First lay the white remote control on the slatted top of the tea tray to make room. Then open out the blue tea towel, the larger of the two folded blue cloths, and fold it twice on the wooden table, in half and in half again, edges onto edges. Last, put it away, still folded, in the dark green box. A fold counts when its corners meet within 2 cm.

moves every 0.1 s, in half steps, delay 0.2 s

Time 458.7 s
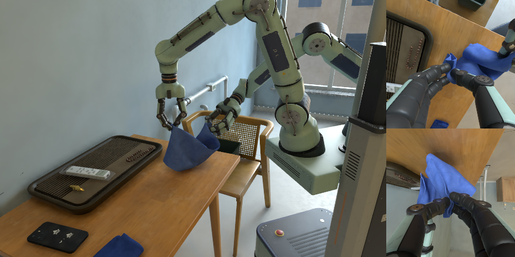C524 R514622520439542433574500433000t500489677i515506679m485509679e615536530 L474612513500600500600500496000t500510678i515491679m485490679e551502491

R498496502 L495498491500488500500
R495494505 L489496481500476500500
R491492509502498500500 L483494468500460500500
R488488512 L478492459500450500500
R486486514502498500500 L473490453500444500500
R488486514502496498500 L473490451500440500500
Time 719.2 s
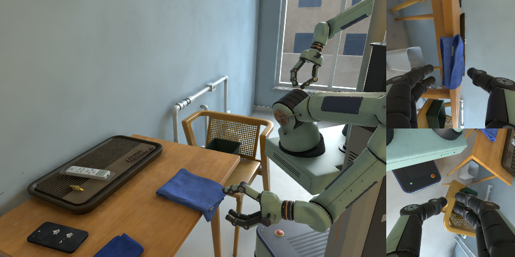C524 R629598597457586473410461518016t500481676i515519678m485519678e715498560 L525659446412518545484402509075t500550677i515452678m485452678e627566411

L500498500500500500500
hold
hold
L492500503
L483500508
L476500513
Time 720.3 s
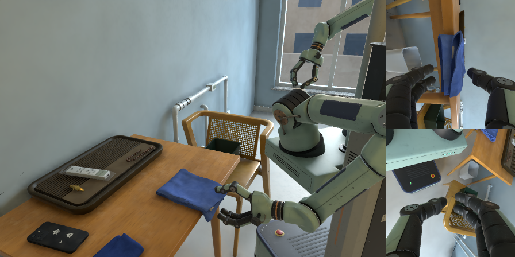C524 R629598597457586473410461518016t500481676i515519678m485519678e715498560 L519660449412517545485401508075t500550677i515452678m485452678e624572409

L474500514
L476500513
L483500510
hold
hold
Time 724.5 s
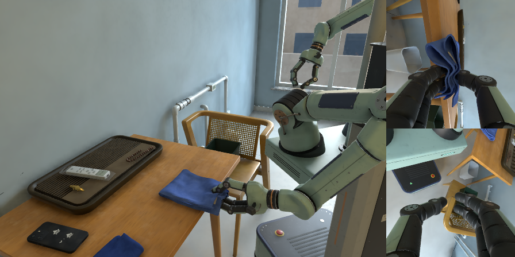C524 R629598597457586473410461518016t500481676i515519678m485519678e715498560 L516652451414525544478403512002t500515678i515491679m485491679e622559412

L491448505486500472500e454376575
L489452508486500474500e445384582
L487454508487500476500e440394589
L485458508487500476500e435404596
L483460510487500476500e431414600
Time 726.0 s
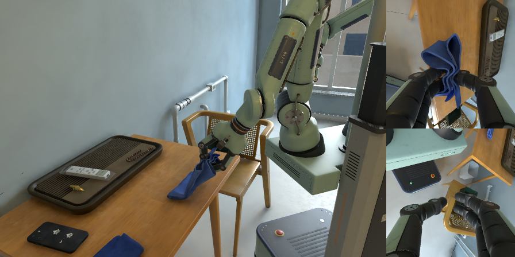C524 R629598597457586473410461518016t500481676i515519678m485519678e715498560 L507622456452584525425446539001t500514678i515491679m485491679e584496479

L478464515489502477500e495494537
L474458520487506476500e493494535
L471450526484508472500e485496534
L468446533482510470500
L467444539481512468500
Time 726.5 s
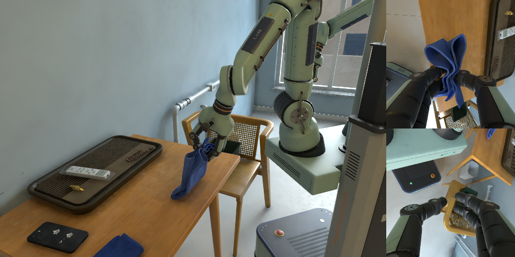C524 R629598597457586473410461518016t500481676i515519678m485519678e715498560 L502613460471594516417467546001t500514677i515491679m485491679e582494489

L468448545481514468500
L472456546484516472500
L478470547489522481500
L486482546495530491500
L492490546497536496500
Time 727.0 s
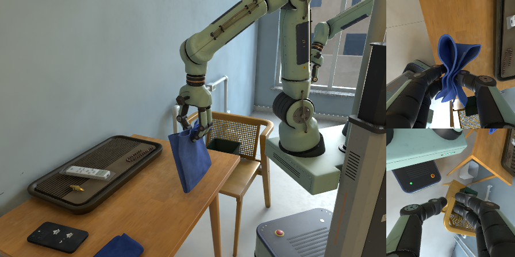C524 R629598598457586473410461518016t500481676i515519678m485519678e715498560 L495600470497600502419496559001t500514677i515490679m485491679e575495492

L496492547500538498500
L497496551500540500500
L497500551502540500500
L499502551502538500500
L499502551502538500500
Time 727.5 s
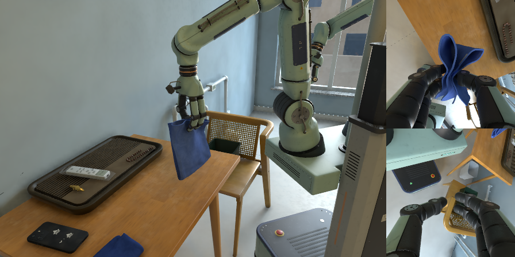C524 R629598598457586473410461518016t500481676i515519678m485519678e715498560 L493598483500600500442500582001t500514677i515490679m485491679e576495491

L499500551500538500500
L499500551500538500500
L499502551500538500500
L499502551502538500500
L499500551502538500500
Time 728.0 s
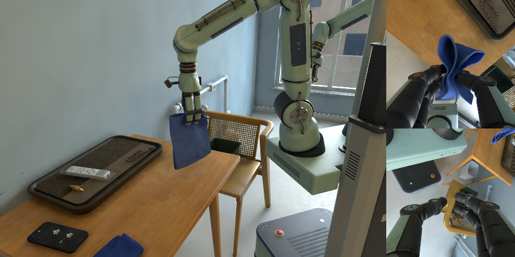C524 R629598598457586473410461518016t500481676i515519678m485519678e715498560 L493598496500600500473500596000t500514677i515490679m485491679e575495490

L499500551500540500500
L499500551500540500500
L497500551500538500500
L497500551502538500500
L499502551502538500500
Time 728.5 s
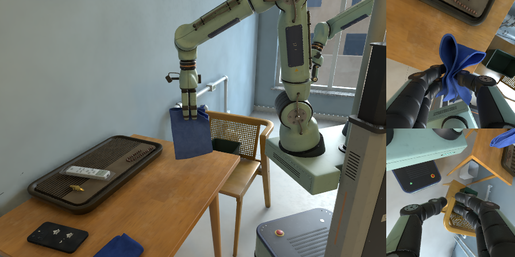C524 R629598598457586473410461518016t500481676i515519678m485519678e715498560 L493599509500600500508500600000t500514677i515490679m485491679e572496489

L499502551502538502500
L498500547500536502500
L499500538500530500500
L500500526500520500500
L500500512
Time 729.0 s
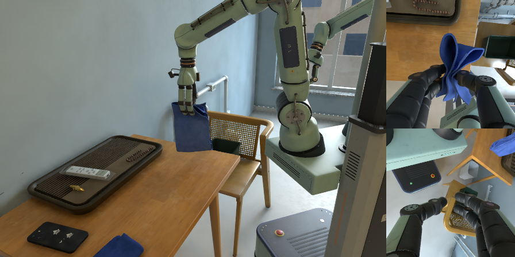C524 R629598598457586473410461518016t500481676i515519678m485519678e715498560 L492599522500600500540500592000t500514677i515490679m485491679e568496489

hold
hold
hold
L500500500500502500500
hold
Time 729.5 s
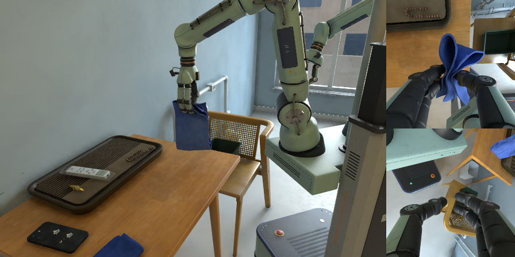C524 R629598597457586473410461518016t500481676i515519678m485519678e715498560 L492599524500600500546500589000t500514677i515490679m485491679e567497489

hold
hold
hold
hold
hold
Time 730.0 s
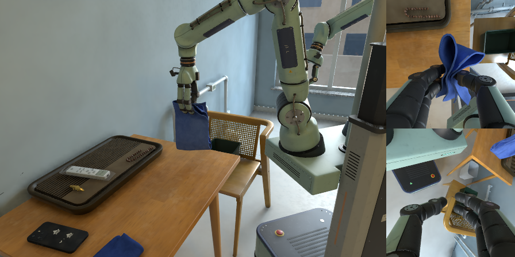C524 R629598598457586473410461518016t500481676i515519678m485519678e715498560 L492599524500600500546500589000t500514677i515490679m485491679e567497489

hold
hold
hold
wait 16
L505514522
L510532543
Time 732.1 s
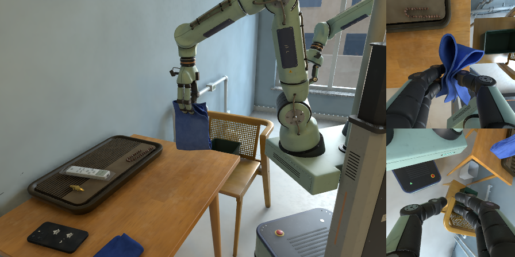C524 R629598598457586473410461518016t500481676i515519678m485519678e715498560 L492599524500600500546500589000t500514677i515490679m485491679e567497489

L513548563
L516556572
L519560578
L517560580
L517560578
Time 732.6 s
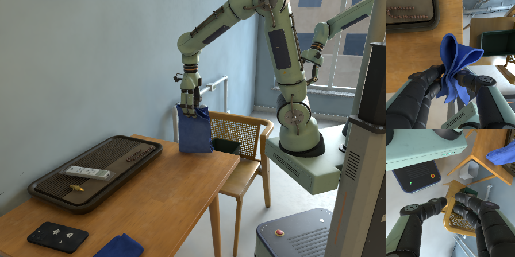C524 R629598597457586473410461518016t500481676i515519678m485519678e715498560 L496611540500600500546500589000t500514677i515490679m485491679e557499493

L517560578
L517562576
L515564577
L514566575
L514568573
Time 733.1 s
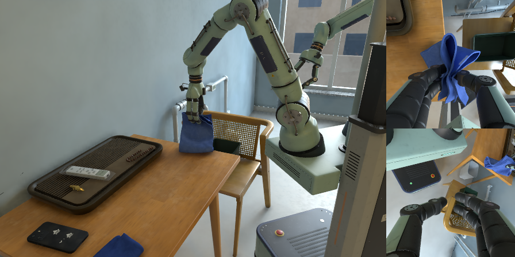C524 R629598597457586473410461518016t500481676i515519678m485519678e715498560 L500626558500600499546500589000t500514677i515490679m485491679e544504499

L514570569e436546547
L513574565
L514578559
L516582554
L516586546
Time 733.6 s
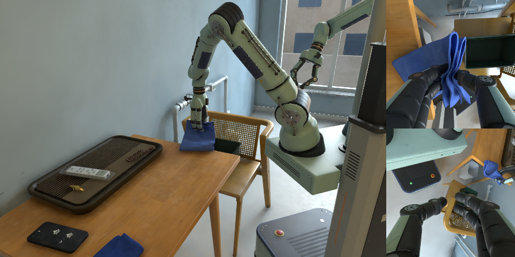C524 R629598597457586473410461518016t500481676i515519678m485519678e715498560 L504647578500600499546500589000t500514677i515491679m485491679e525518515

L516590540
L518590540e466560559
L520588542
L523580547
L526570553
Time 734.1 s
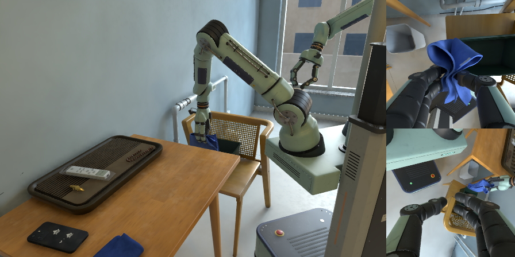C524 R629598598457586473410461518016t500481676i515519678m485519678e715498560 L509670589501600500546500589000t500514677i515491679m485491679e515534531

L530562558
L531556562
L533552566
L535550566e507554562
L535550566
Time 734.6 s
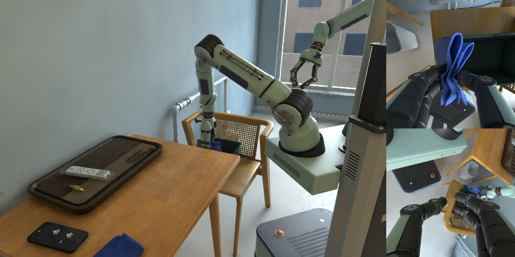C524 R629598598457586473410461518016t500481676i515519678m485519678e715498560 L515685603500600500546500589000t500514677i515491679m485491679e514545546

L533552564502500500500
L531554560504500499500
L530552556508500497500
L530552554510500497500
L529554552508500497500
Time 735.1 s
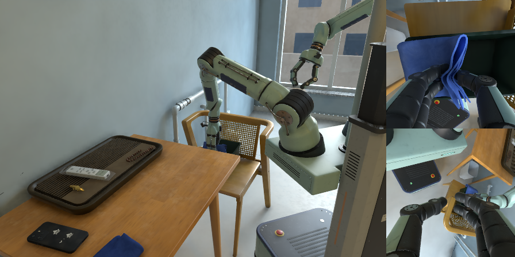C524 R629598598457586473410461518016t500481676i515519678m485519678e715498560 L524699619501600501546499589000t500514677i515491679m485491679e517559561

L529556552508500497500
L529554550508500499500e510560531
L526548545508500499500e510554525
L524542539508500497500e511546523
L521538533508500497500e513540522
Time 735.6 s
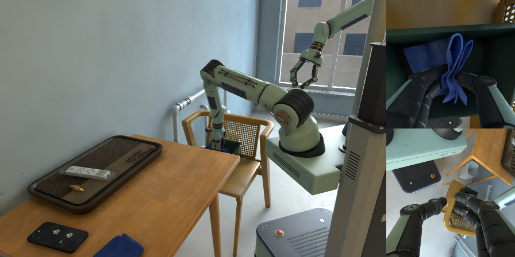C524 R629598598457586473410461518016t500481676i515519678m485519678e715498560 L532713633504600506546492589000t500514677i515491679m485491679e520574571

L521538531e512538516
L520536530506500499500
L518530526506500497500
L510518517
hold
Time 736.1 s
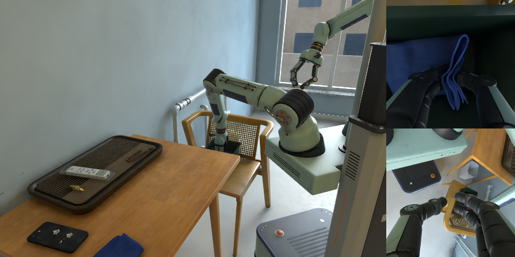C524 R629598598457586473410461518016t500481676i515519678m485519678e715498560 L538723642506599511546487588000t500514677i515491679m485491679e523586576

hold
hold
hold
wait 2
L500504500
L500508500
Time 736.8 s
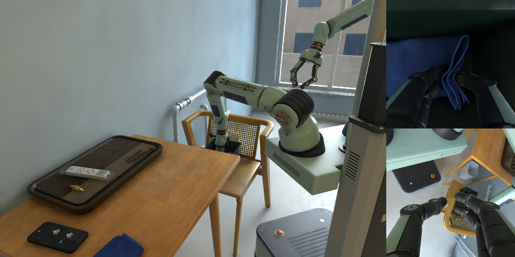C524 R629598598457586473410461518016t500481676i515519678m485519678e715498560 L538724643507599512545486588000t500514677i515491679m485491679e524589577

L500512500
L500512500
L500512500
L500512500
L500514498
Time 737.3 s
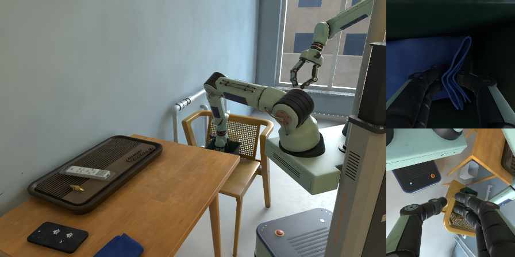C524 R629598598457586473410461518016t500481676i515519678m485519678e715498560 L538727643507599512545486588000t500514677i515491679m485491679e524590577

L500498498
hold
L500500500
hold
hold
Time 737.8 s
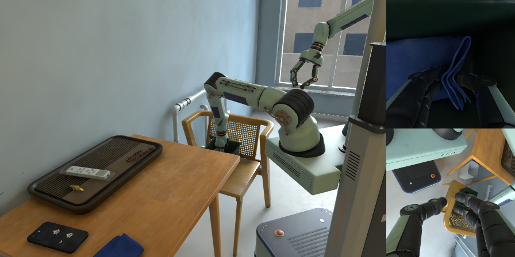C524 R629598597457586473410461518016t500481676i515519678m485519678e715498560 L538727643507599512545486588000t500514677i515491679m485491679e524590577

hold
Lt500488495i500508496m500508496
Lt500500497i500496498m500496498
Lt500513499i500483499m500483499
Lt500518500i500481500m500481500
Lt500518500i500480500m500479500
Lt500509500i500484500m500484500
Lt500502500i500487500m500487500
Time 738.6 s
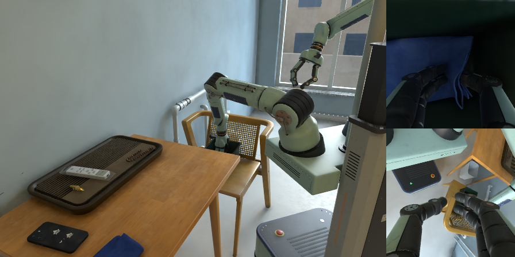C524 R629598598457586473410461518016t500481676i515519678m485519678e715498560 L538727643507599512545486588022t500524676i515480677m485480677e524591577

hold
L500502498t500497500i500500501m500500501
Lt500494498i500507500m500507500
Lt500490497i500511499m500511499
Lt500491497i500510498m500510498
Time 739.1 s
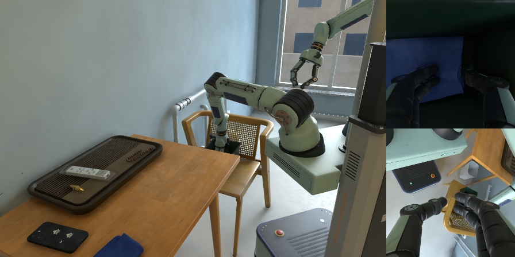C524 R629598597457586473410461518016t500481676i515519678m485519678e715498560 L538727643507599512545486588045t500532677i515465677m485465677e524591577

Lt500495499i500506499m500507499
Lt500499501i500502501m500503501
Lt500502501m500500501
Lt500502501m500499501
hold
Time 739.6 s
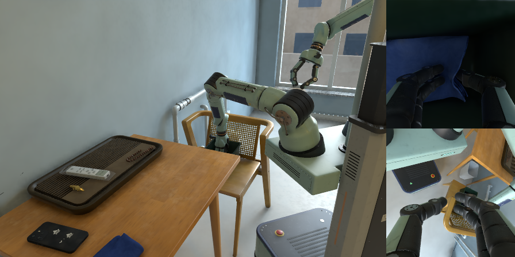C524 R629598597457586473410461518016t500481676i515519678m485519678e715498560 L538727643507599512545486588024t500522674i515476676m485476676e524591577

Lt500502502i500500501m500499501
Li500499501
L500492502m500499501
L500480502
L502472502
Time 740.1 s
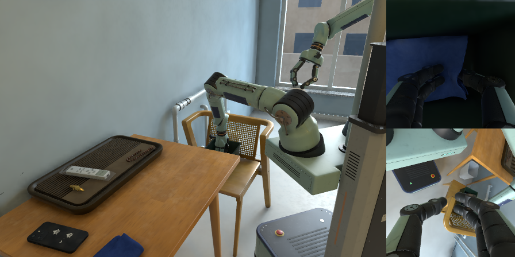C524 R629598597457586473410461518016t500481676i515519678m485519678e715498560 L538727643507599512545486588028t500526676i515475678m485475677e524591577

L502468502t500501500
L500468502t500504500i500496500m500497500
L500468502t500506500i500494500m500495500
L500466500i500495500
L500462500t500503500
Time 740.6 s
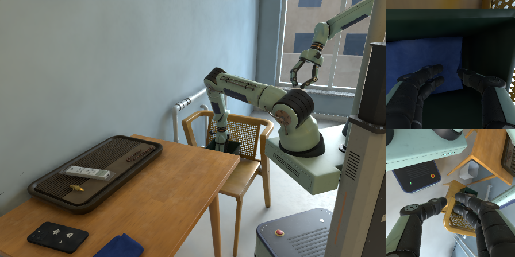C524 R629598598457586473410461518016t500481676i515519678m485519678e715498560 L539718644507599512545486588035t500529677i515472678m485472678e524583576

L498452498
L499442496e492458483
L500436488498500502500e493450481
L500436474494500503500e500442482
L502440457491500505500e508436485
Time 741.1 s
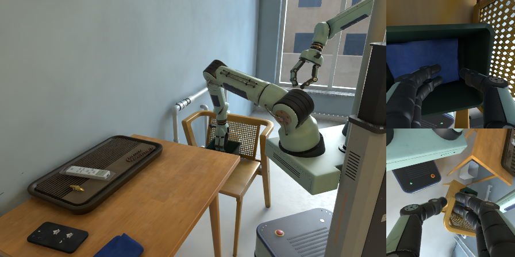C524 R629598598457586473410461518016t500481676i515519678m485519678e715498560 L539707643507599513545486588040t500532677i515469678m485470678e523576574

L502444443485500506500
L502452443485500506500
L502462453487500506500
L502478469491500505500
hold
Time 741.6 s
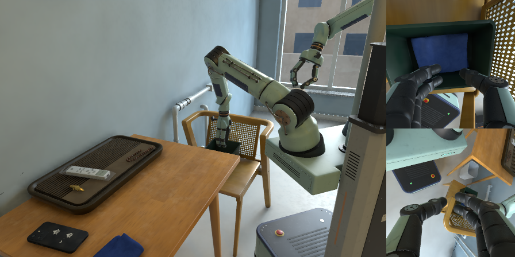C524 R629598597457586473410461518016t500481676i515519678m485519678e715498560 L539693631501600504546496589040t500532677i515469678m485470678e525559569

hold
hold
hold
L499476490t500502500i500498500m500498500
L497448478t500506500i500494500m500494500
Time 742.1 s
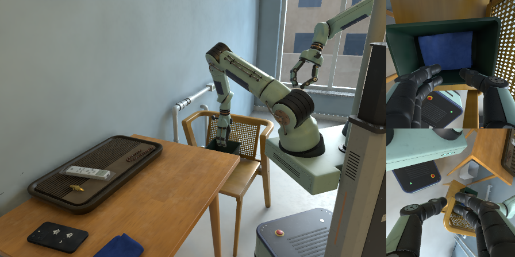C524 R629598598457586473410461518016t500481676i515519678m485519678e715498560 L539691628500600500546500589040t500532677i515469678m485470678e526556569

L495422466t500509500i500491500m500491500
L494410458t500511500i500489500m500489500e494430440
L493406452t500511500i500489500m500489500
L497406448t500511500i500489500m500488500
L502410443500504498500i500492500
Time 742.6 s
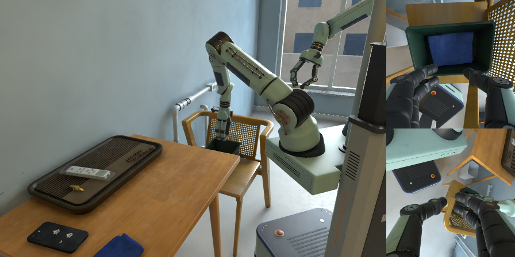C524 R629598598457586473410461518016t500481676i515519678m485519678e715498560 L538672619499600501546499589064t500544677i515458678m485458678e526540557

L505414437498508498500
L509418430498512498500
L510420428498512498500e517438417
L512422426498510498500e522442412
L512424426498510498500
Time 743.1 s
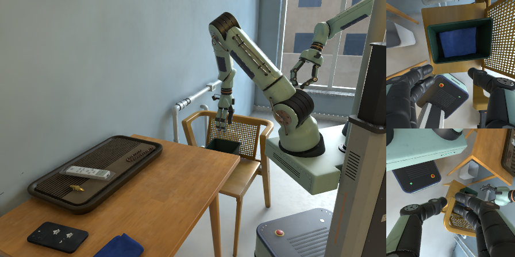C524 R629598598457586473410461518016t500481676i515519678m485519678e715498560 L539650603500600501552499585079t500551677i515450678m485450678e530521536

L512426428498512498500
L511428434498512498500
L507444447498508498500
L505462465498506498500
L503482481
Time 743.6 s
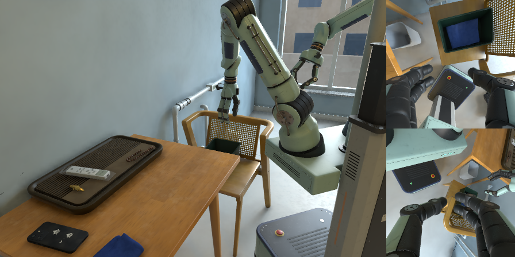C524 R629598597457586473410461518016t500481676i515519678m485519678e715498560 L542632585500600501559499580079t500551677i515450678m485450678e540508514

L501494496498500500500
L500500500
hold
hold
hold
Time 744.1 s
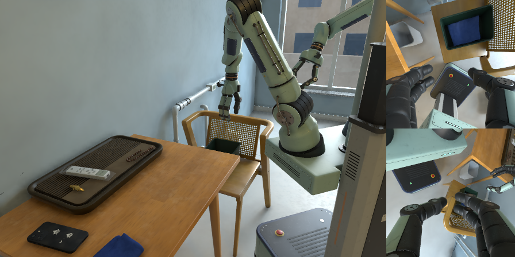C524 R629598598457586473410461518016t500481676i515519678m485519678e715498560 L542629583500600500560500580079t500551677i515450678m485450678e542506512

hold
hold
hold
hold
hold
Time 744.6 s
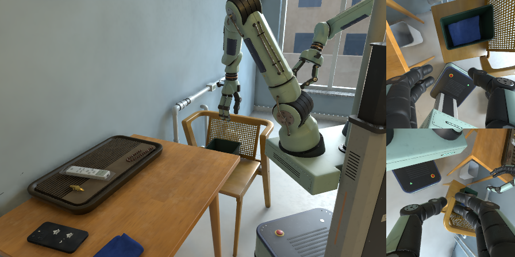C524 R629598597457586473410461518016t500481676i515519678m485519678e715498560 L542629583500600500560500580079t500551677i515450678m485450678e542506512

hold
hold
hold
hold
hold
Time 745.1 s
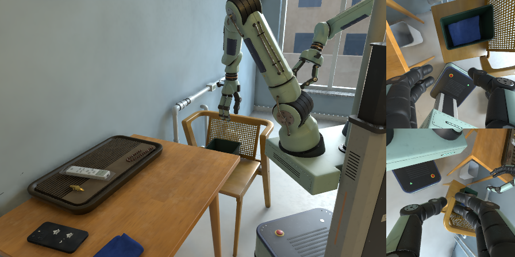C524 R629598597457586473410461518016t500481676i515519678m485519678e715498560 L542629583500600500560500580079t500551677i515450678m485450678e542506512

done
